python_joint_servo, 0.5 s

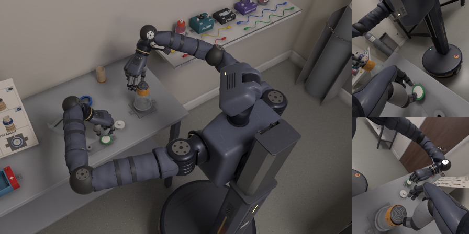R joints 93 -2 -69 60 -69 87 129, 502 135 978, 0 0 -100, -43 90 0, 51, tips 15 14 124, 23 80 126, 7 80 125, -10 40 66, -22 39 60. L joints 84 75 -81 98 126 -91 -86, 418 349 862, 0 0 -100, 34 94 0, 9, tips 15 -29 125, 15 -64 125, 7 -43 74, -10 -40 66, -21 -39 60. Torso joints 548. Base. Camera -382 665 2063, 47 -41 -78, -58 -81 8
right.servo_j([1.619, -0.026, -1.197, 1.046, -1.205, 1.518, 2.260])
right.gripper.move(0.051)
right.move_thumb(0.015, 0.014, 0.124)
right.move_index(0.023, 0.080, 0.126)
right.move_middle(0.007, 0.080, 0.125)
right.move_ring(-0.010, 0.040, 0.066)
right.move_little(-0.022, 0.039, 0.060)
left.servo_j([1.468, 1.315, -1.416, 1.703, 2.193, -1.593, -1.503])
left.gripper.move(0.009)
left.move_thumb(0.015, -0.029, 0.125)
left.move_index(0.015, -0.064, 0.125)
left.move_middle(0.007, -0.043, 0.074)
left.move_ring(-0.010, -0.040, 0.066)
left.move_little(-0.021, -0.039, 0.060)
torso.move(0.548)
base.move(0.000, 0.000, 0.000)

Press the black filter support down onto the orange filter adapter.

right.servo_j([1.658, -0.030, -1.289, 1.029, -1.126, 1.460, 2.234])
right.gripper.move(0.052)
right.move_middle(0.007, 0.081, 0.125)
right.move_little(-0.021, 0.039, 0.059)
left.servo_j([1.467, 1.315, -1.417, 1.703, 2.192, -1.591, -1.504])
left.gripper.move(0.010)
